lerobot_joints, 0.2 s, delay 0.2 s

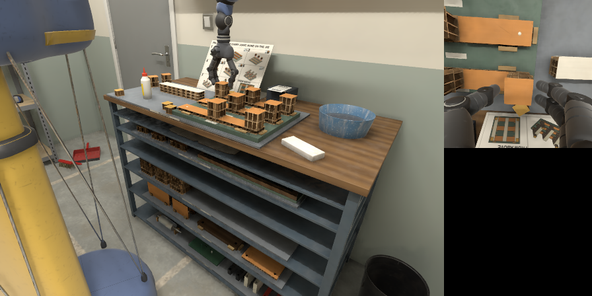R joints 91 56 -113 105 -69 -5 71, 690 -404 991, -1 1 -100, 40 92 0, 70, tips 0 -47 176, 15 45 178, -15 45 178. Torso joints 917. Base. Camera -487 -734 1267, 85 24 -46, 28 -96 1
{"j1.pos": 90.9, "j2.pos": 56.3, "j3.pos": -112.8, "j4.pos": 105.2, "j5.pos": -68.5, "j6.pos": -5.1, "j7.pos": 71.2, "grip.pos": 46, "thumb_x.pos": 0.0, "thumb_y.pos": -46.9, "thumb_z.pos": 176.4, "index_x.pos": 15.2, "index_y.pos": 44.9, "index_z.pos": 177.9, "middle_x.pos": -15.2, "middle_y.pos": 45.5, "middle_z.pos": 177.8, "t1.pos": 916.8, "forward.pos": 0.0, "left.pos": 0.0, "turn_left.pos": 0.0}

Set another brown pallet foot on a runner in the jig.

{"j1.pos": 94.2, "j2.pos": 51.3, "j3.pos": -110.3, "j4.pos": 104.7, "j5.pos": -72.7, "j6.pos": -1.6, "j7.pos": 79.2, "grip.pos": 46, "thumb_x.pos": 0.0, "thumb_y.pos": -47.2, "thumb_z.pos": 176.4, "index_x.pos": 15.2, "index_y.pos": 45.7, "index_z.pos": 177.9, "middle_x.pos": -15.2, "middle_y.pos": 46.0, "middle_z.pos": 177.8, "t1.pos": 917.2, "forward.pos": 0.0, "left.pos": 0.0, "turn_left.pos": 0.0}
